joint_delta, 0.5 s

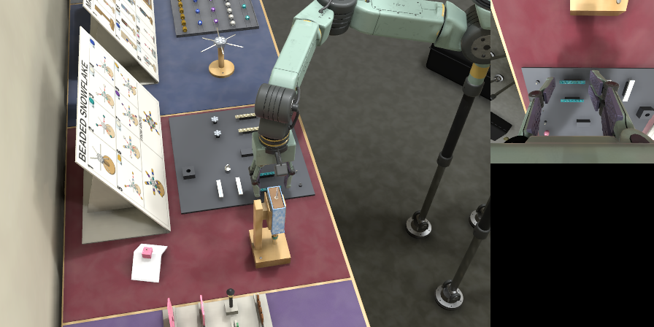R joints 21 97 -90 83 -83 91 -28, 773 206 40, 0 0 -100, 100 0 0, 60. Torso joints 617. Base. Camera 980 1059 1110, -11 -65 -75, -98 17 0

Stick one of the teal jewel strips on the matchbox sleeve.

R500491492502493491501500
